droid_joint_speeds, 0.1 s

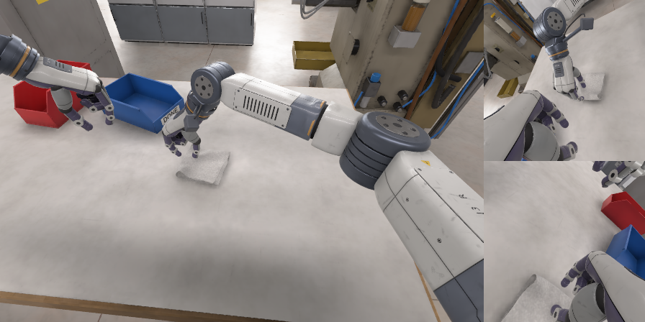R joints 81 -3 -82 63 89 -63 -20, 553 186 42, -1 -8 -100, 12 99 -8, 17, tips 15 24 124, 16 70 125, 7 43 74, -10 40 66, -22 39 59. L joints 103 76 -90 100 116 -71 -34, 503 341 173, 0 0 -100, -53 85 0, 13, tips 15 -27 124, 15 -67 126, 6 -44 74, -10 -41 66, -22 -39 59. Torso joints 637. Base. Camera 129 7 485, 68 5 -73, 8 -100 0

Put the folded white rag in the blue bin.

[0.05, -0.05, -0.27, -0.07, 0.16, 0.28, 0.02, 0.80, -0.001, -0.035, 0.013, -0.001, 0.023, 0.011, 0.000, 0.000, 0.000, 0.000, 0.000, 0.000, 0.000, 0.000, 0.000, 0.01, -0.01, 0.00, -0.01, 0.00, -0.01, 0.00, 0.87, 0.000, 0.000, 0.000, 0.000, 0.000, 0.000, 0.000, 0.000, 0.000, 0.000, 0.000, 0.000, 0.000, 0.000, 0.000, -0.006, 0.000, 0.000, 0.00]
